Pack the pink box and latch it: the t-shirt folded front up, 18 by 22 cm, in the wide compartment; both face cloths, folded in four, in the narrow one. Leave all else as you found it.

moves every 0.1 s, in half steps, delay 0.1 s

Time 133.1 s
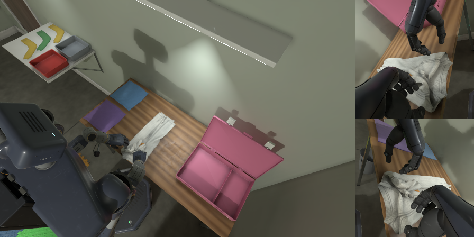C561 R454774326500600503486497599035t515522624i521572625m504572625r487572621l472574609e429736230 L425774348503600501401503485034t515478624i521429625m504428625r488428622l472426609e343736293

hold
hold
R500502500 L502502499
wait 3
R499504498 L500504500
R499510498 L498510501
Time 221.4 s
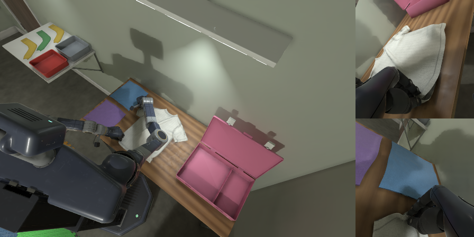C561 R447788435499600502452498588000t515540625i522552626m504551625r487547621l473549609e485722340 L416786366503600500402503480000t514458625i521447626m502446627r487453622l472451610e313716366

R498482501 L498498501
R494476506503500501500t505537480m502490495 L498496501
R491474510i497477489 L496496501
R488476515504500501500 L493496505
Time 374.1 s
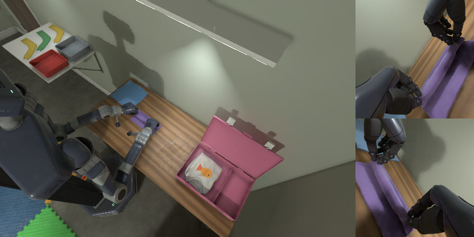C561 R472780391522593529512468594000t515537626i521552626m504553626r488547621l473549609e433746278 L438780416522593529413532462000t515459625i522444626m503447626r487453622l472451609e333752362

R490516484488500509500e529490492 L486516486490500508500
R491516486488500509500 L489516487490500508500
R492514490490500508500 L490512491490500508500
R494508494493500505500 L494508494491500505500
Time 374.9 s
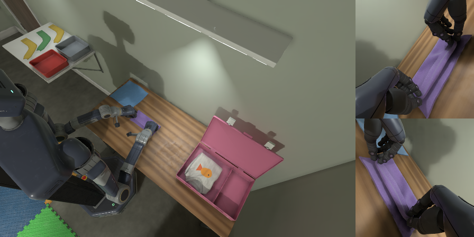C561 R469785386514597518514480597000t515537626i521552626m504553626r488547621l473549609e437745277 L435785412514597518411520459000t515459625i522444626m503447626r487453622l472451609e334752362

hold
Rt501517494
Rt501510496i500496498m500501498r499506501l498505501 Lt500493497i499503498m501500498r500494501l499495501
Rt500497498i500508500m500510499r500511500l498511501 Lt500506499i499494499m500491499r500489501l499488501
Rt500489499i500516501m500516500r499521501l499518501 Lt500515500i499488500m500484500r499480500l499481501
Rt500487499i500517499m500515500r500515500l501519500 Lt500518500i500487500m500485500r500485500l500485500
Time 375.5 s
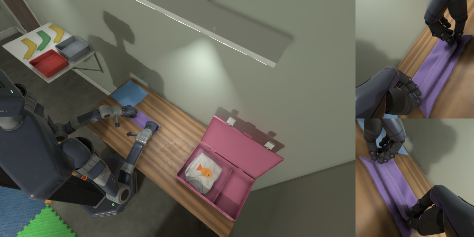C561 R469785386514597518514480597003t515537625i521553626m504555625r487552622l471553610e437745277 L435785412514597518411520459001t515459624i521442625m504445625r487448622l471446610e334752362

Ri500513498r501509499l501512499 Li500491500r501492499l501492499
Rt500495500i500505499m500503500r501505499l501506499 Lt500505500i500497500m500497500r501494499l501494499
Ri500501500 Lt500501500
hold
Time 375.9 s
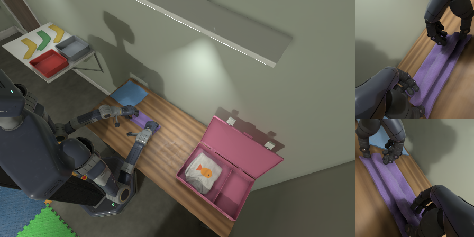C561 R469785386514597518514480597030t515524624i521570625m504570625r488567621l472571609e437745277 L435785412514597518411520459031t515476625i521430625m504430625r488434622l472431609e334752362

hold
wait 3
R497498497 L495498498
R495496491 L492496495
R493494486499500503500 L488494490499500503500
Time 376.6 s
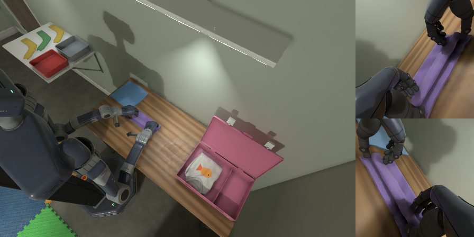C561 R469785386514597518514480597031t515524624i521569626m504570626r488570621l472572609e437745277 L435785412514597518411520459031t515476625i521431626m504430626r488430621l472428609e333752362

R489490481497500503500 L484490485497500503500
R483488476493500505500e517486481 L481488477493500505500
R478484474491500505500e528480477 L478484474491500505500
R478476476490500508500 L478478476490500508500
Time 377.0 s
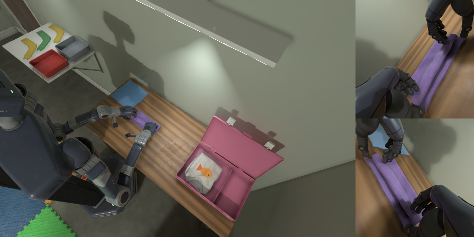C561 R467784382511598515515483597031t515524624i521569626m504570626r488570621l472572609e439743274 L432783408511598515411517458031t515476625i521431626m504430626r488430621l472428609e331752362

R481470482490502508500 L481470482490500508500
R479466490490502508500 L481464490489498506500
R480466499491502505500 L480464499491498505500
R482470502493500505500 L484470504493498505500
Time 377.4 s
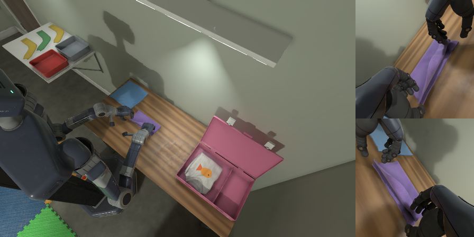C561 R463778377506599508516491598031t515524624i521569626m504570626r488570621l472572609e442741272 L428778404506599508410509457031t515476625i521431626m504430626r488430621l472428609e331752362

R487474505 L487476505
R491482503498500501500 L491482503499500503500
R494490502498500501500 L494490502499500503500
L496494501498500501500
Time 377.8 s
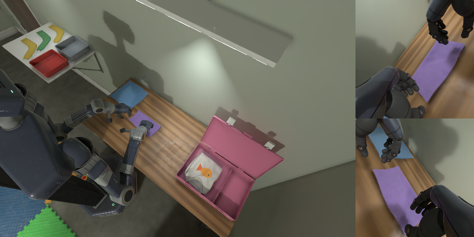C561 R460772378504600505517495598031t515524624i521569626m504570626r488570621l472572609e443742276 L425772405504600505410506456031t515476625i521431626m504430626r488430621l472428609e333752362

R497498499
hold
hold
R495500504 L495500504
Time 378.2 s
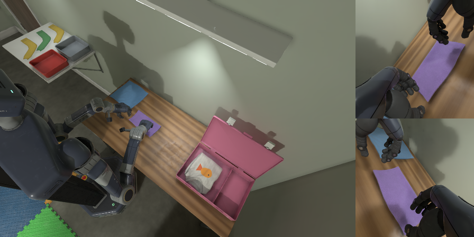C561 R460772378503600504517495598031t515524624i521569626m504570626r488570621l472572609e443742276 L425772405503600504410505456031t515476625i521431626m504430626r488430621l472428609e334752362

R491500510 L491500510
R483498519498502501500 L483500519
R476498528 L476498528
R467498538 L469498539498500501500
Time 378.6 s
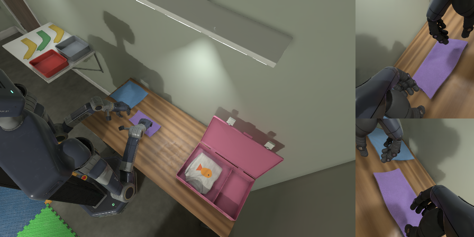C561 R457772381503600503517496598031t515524624i521569626m504570626r488570621l472572609e443743279 L422772408503600504410505456031t515476625i521431626m504430626r488430621l472428609e333752362

R463498545500500500500 L464500547
R461500550499500503500 L462502552498498501500
R458500554 L460502555499498503500
R458500556 L461500557499498503500
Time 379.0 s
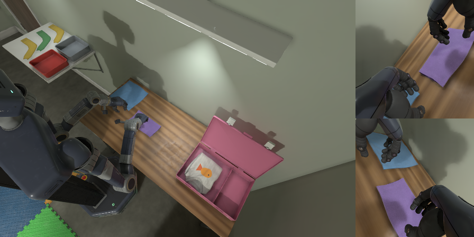C561 R449772392501600502518498598031t515524624i521569626m504570626r488570621l472572609e443745289 L415772419502600503411503455031t515476625i521431626m504430626r488430621l472428609e334752362

R460500555500502500500 L461500557498500501500
R460502553498502501500 L460500555498500501500
R458502554e531482563 L460502555
R460500555500500500500 L463502556499498503500e539496513
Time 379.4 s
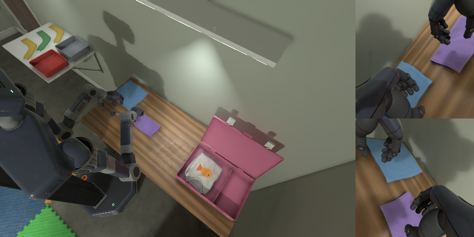C561 R441773404501600501519499598031t515524624i521569626m504570626r488570621l472572609e448744302 L406772431502600501411502455031t515476625i521431626m504430626r488430621l472428609e338752364

R461500557501500502500 L463504556
R460504555 L465504555498500501500
R462508554500502500500 L465506555
R464514553500502500500 L466512553500498500500
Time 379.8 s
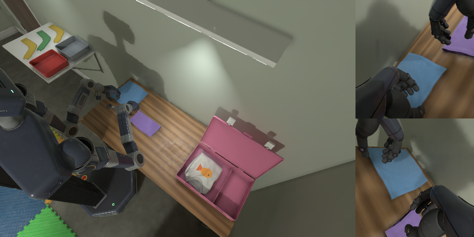C561 R432774417500600500519500598031t515524624i521569626m504570626r488570621l472572609e453740316 L398774444501600500411501454031t515476625i521431626m504430626r488430621l472428609e346750368

R466520553 L466520553
R469524550 L470524551
R472526546502502499500 L474524546
R478524538 L479522537501498502500
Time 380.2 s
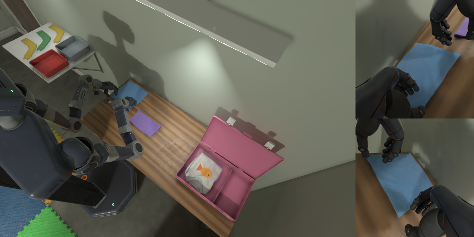C561 R425779428500600499520501598031t515524624i521569626m504570626r488570621l472572609e451736329 L391778456501600499411500454031t515476625i521431626m504430626r488430621l472428609e351749374

R482518528e494486530 L485518529
R490510519 L490512519
R495506508 L493506511
R496502501
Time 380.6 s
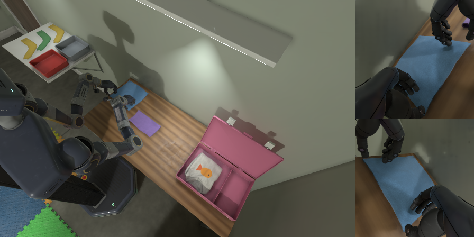C561 R422782434500600500520500598031t515524624i521569626m504570626r488570621l472572609e449734336 L389782462500600499412500453031t515476625i521431626m504430626r488430621l472428609e353747378

hold
hold
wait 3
R503498497 L501498497
L503498497
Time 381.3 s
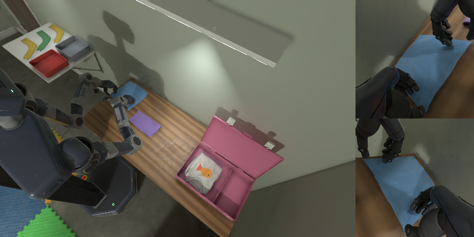C561 R422783435500600500520500598031t515524624i521569626m504570626r488570621l472572609e449734336 L388782462500600500412500453031t515476625i521431626m504430626r488430621l472428609e353747379

hold
hold
hold
R499502498 L499502498
R499506498 L499506498
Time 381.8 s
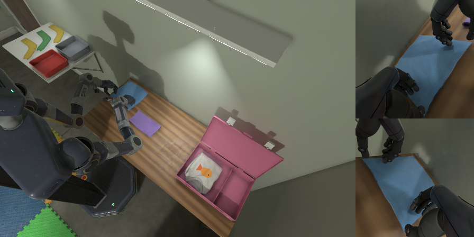C561 R422783435500600500520500598031t515524624i521569626m504570626r488570621l472572609e449734336 L389782462500600500412500453031t515476625i521431626m504430626r488430621l472428609e353747379

R498512501 L497512499
R499518503 L497518499
R501520502 L499522498
R500520500 L500520500
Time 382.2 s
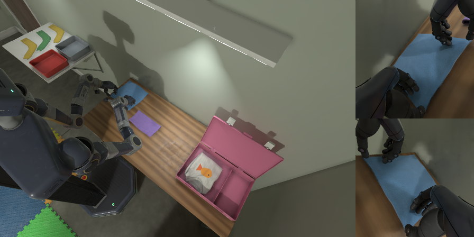C561 R422785435500600500520500598031t515524624i521569626m504570626r488570621l472572609e448734337 L389785462500600500412500453031t515476625i521431626m504430626r488430621l472428609e353747378

R498514501 L498514501
R499508498 L498506501
R499504498 L499504498
hold
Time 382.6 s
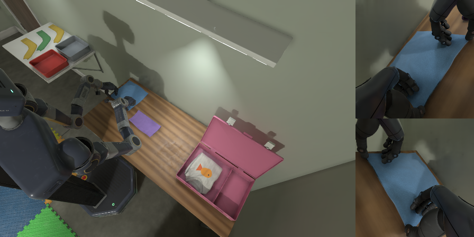C561 R422788436500600500520500598030t515524624i521569625m504569625r488570621l472572609e448734337 L389788463500600500412500453030t515476625i521431626m504430625r488430621l472428609e353747378

Lm501500500
L497504499500500500500
Rt500501500m499500500
hold
Rt500505500i500496500m500496500r500496500l500496500 Lt499495500i500504500m500504500r500503500l500505500
Rt500506500i500495500m500495500l500495500 Lt500494500i500505500m500505500r500504500
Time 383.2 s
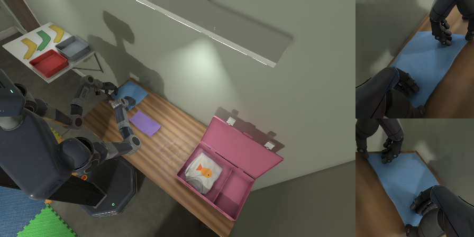C561 R422788436500600501520499598030t515524625i521569625m504569625r488570621l472572609e448734337 L389788463501600500412501453030t515476625i521431625m505431625r488430621l472428609e352747378

R499504496i500495500r500496500l500495500 Lt500494500i500505500l501505500
R499504496t500505500i500494500m500495500r500496500l500495500 Lt500494500i500506500m499505500r500504500l501505500
Rt500505500i500494500m500495500r500496500l500495500 Lt500495500i500506500m499505500r500504500l500505500
Rt500505500i500494500m500495500r500496500l500495500 Lt500495500i500506500m500505500r500504500l500505500
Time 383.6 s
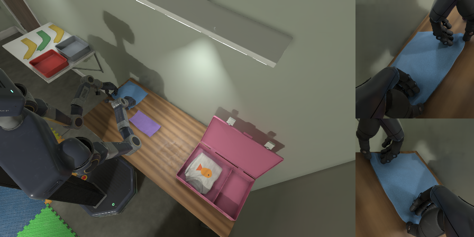C561 R422788436500600501520499598019t515530625i521564626m504564625r488565621l472566609e447734337 L389788463501600500412501453019t515470625i521435626m504435625r488434621l473434609e352747378

Rt500505500i500493500m500494500r500496500l501494500 Lt500495500i500507500m500505500r500504500l500505500
Rt500505500i500493500m500494500r500496500l501494500 Lt500495500i500508500m500506500r500504500l500505500
Rt500505500i500492499m500494500r500496500l500494500 Lt500494500i500508499m500506500r500504500l500505500
Rt500505500i500491499m500494500r500496500l500495500 Lt500494500i500510499m500506500r500504500l500505500
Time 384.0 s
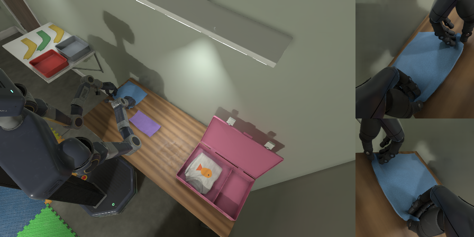C561 R422788436500600501520499598008t515536625i521559627m504558626r488560621l473559609e447734337 L389788463501600501412501453008t515464625i521441627m504441626r488439621l472440609e352747378

Rt500506499i500491498m500494499r500496500l500495500 Lt500494499i500509498m500506499r500504500l500505500
Rt500508499i499491498m500493499r500496500l500494500 Lt500492499m500507499r500504500l500505500
Rt500505499i499496499m500493499r500495500l500495500 Lt500494499i499503499m500507499r500504500l500505500
Rt500509498i499493498m500497499r500492500 Lt500497499m500504499r500504500l500505500
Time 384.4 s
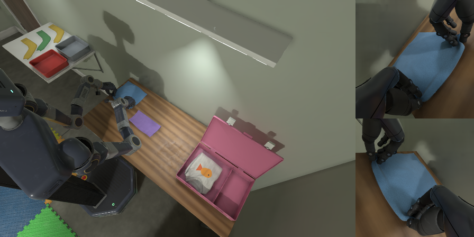C561 R422788436500600501520499598003t515536626i522554627m504554626r488555621l472552610e447734337 L389788463501600500412501453001t515461626i522446627m504446626r488444621l472447609e352747378

Rt501514496i499491497m501496498 Lt500492497i499507498r500508500
Rt501517495i499489496m501495497 Lt501487496i499510497m501504498
Lt501485495i499511496m501505497
hold
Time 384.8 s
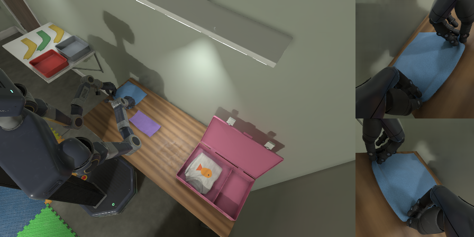C561 R422788436500600501520499598001t515537626i522552626m504554627r488547622l472549609e447734337 L389788463501600501412501453000t515461626i522447627m504447626r488451622l472451609e352747378

hold
R501502496t501517494 L497500497t501484495
R499496496 L497496497i498511496
R499484498 L498486494
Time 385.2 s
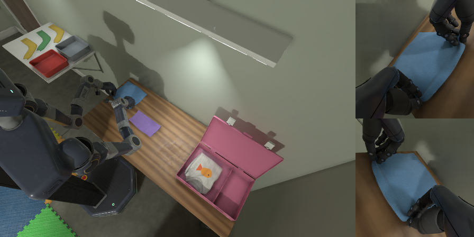C561 R422788436500600501520499598001t515537626i522553626m504554627r488547621l472549609e447734337 L389788463501600500412501453000t515461625i522446627m504447626r488453621l472451609e352747378

R497472499 L497474492
R497462497 L496462489
R494456496 L494454483
R491454488 L492454477e504500494
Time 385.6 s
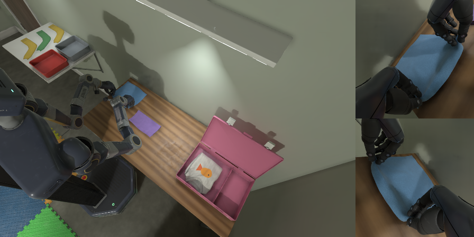C561 R421783436500600500520500598001t515537626i522552626m504554627r488547621l472549609e448734337 L388783462500600500412500453000t515460625i521446627m504446626r488453621l472451609e352748378

R488454479500498500500e512494498 L489458476
R484458474 L484460474500502500500
R481462471500498500500 L482462473
R478466468 L482464473498502501500
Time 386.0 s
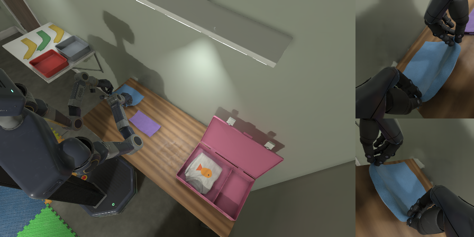C561 R419773432500600500520500598001t515537626i522552626m504554627r488547621l472549609e450733337 L386774457500600501412501453000t515460625i521446627m504446626r488453621l472452609e352748376

R479466467498498501500 L481464471498502501500
R479468467 L478466468500502500500
R479472467500498500500 L478470468500502500500
R483482472 L482482473
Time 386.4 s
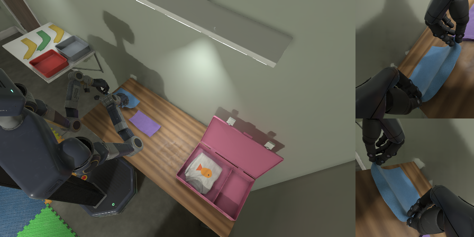C561 R414766425500600500518500598001t515537626i522552626m504554627r488547621l472549609e450734334 L381766451500600501411500454000t515460625i521446627m504446626r488453621l472452609e349749374

R488496479500498500500 L487498477498502501500
R495520493498498501500e502502495 L497520492
R505538507496500501500 L506538506496502501500
R513544519495500504500 L512544517495500504500
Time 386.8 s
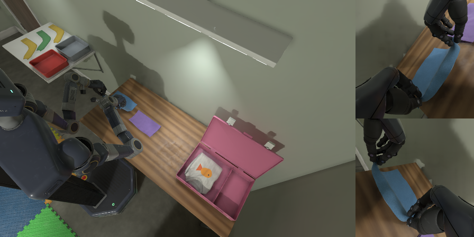C561 R411766421500600500517500599001t515537626i522552626m504554627r488547621l472549609e450735332 L379766446500600500410500456000t515460625i521446627m504447626r488453621l472452609e346750371

R517540524494500506500 L517540524493500505500
R522534526493500505500 L520534525493500505500
R522528526495500504500 L520528527495500504500
R519522523495500504500 L520522525497500503500
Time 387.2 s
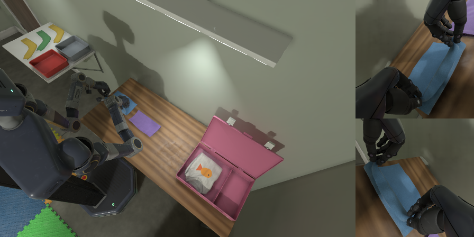C561 R415775426497600495517506598001t515537626i522552626m504553626r488547621l472549609e450735334 L382775451497600495410495456000t515460625i521446627m504447626r488453621l472452609e350749375

R516516520497500503500 L518514519497500503500
R512508515499500503500 L511508513
R506504506 L507504508501500502500
R503500501
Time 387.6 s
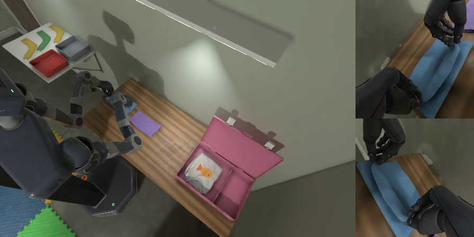C561 R419779431494599492517509598001t515537626i522552626m504553626r488547621l472549609e450733337 L386779456495599492410491456000t515460626i521446627m504447626r488453621l472452609e354747379

hold
hold
R500498500 L502498499
R503500501 L505498502
R506500504498500501500 L509498507498500501500
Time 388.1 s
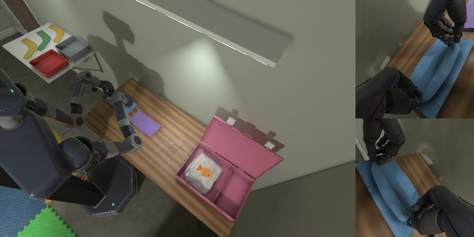C561 R419779432494599492517509598001t515537626i522552626m504553626r488547621l472549609e450732338 L386779457494599492411491456000t515460626i521446627m504447626r488453621l472452609e354747380

R512498509497500503500 L510498511496500501500
R515498512497500503500 L514498516497500503500
R516500513497500503500 L518500519497500503500
R519504517497500503500 L520504520497500503500e526482525
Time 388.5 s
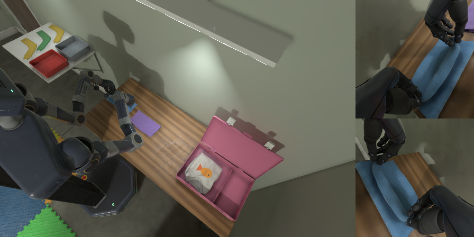C561 R421779434492599490517511598001t515537626i522552626m504553626r488547621l472549609e450731340 L389779459493599490411489456000t515460626i521446627m504447626r488453621l472452609e357745383

R519510517497500503500 L519510518497500503500
R516516513496500501500 L518514515497500503500
R512518510496500501500 L512518510
R508518505 L507518508
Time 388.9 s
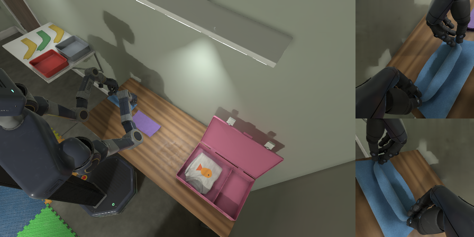C561 R425781437490599487517515598001t515537626i522552626m504553626r488547621l472549609e450728343 L393781464490599487411485457000t515460626i521446627m504447626r488453621l472452609e361741388

R505516502e501494504 L503516503500500500500
R502510499 L503510501
R504506499 L502506499
hold
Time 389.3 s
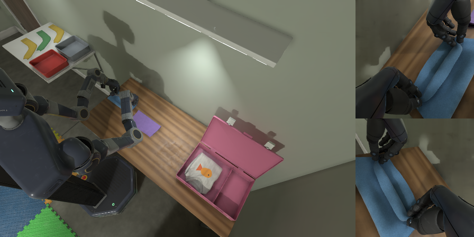C561 R426785439490598486516516597001t515537626i522552626m504553626r488547621l472549609e450727344 L394785465490599486411485457000t515460626i521446627m504447626r488453621l472452609e361741389

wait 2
Rt501515495i498492497m500497498r500502501l500502500 Lt501487495i499509497m500503498r499498501l500498500
Rt500503498i499503500m500505499r499509501l499507501 Lt501499498i500499499m500495499r499491501l499490501
Rt500490498i499514500m500513499r499519501l499519501 Lt500512499i500486500m500487499r499481501l499479501
Rt500486499i500517500m500513499r500521500l499519500 Lt500516499i500484499r500479500l500477500
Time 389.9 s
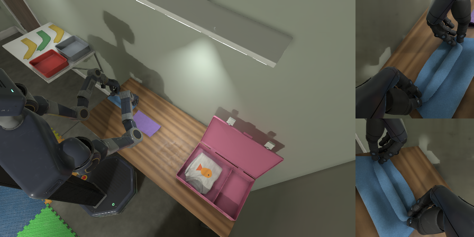C561 R427785439490598486516516597002t515537625i521553626m504554626r488549622l472551610e450728344 L394785465490599486411485457000t515461625i521446627m504446626r487451622l472449610e361741389

Rt500484499i500518498m500514499l501516499 Lt500517500i500483499m500486500r501485500l501485499
Rt500491500i500509499m500508500r501508499l501509499 Lt500509500i500492499m500492500r501492499
Rt500497500i500503499m500504500 Li500498500m500496500l501498499
hold
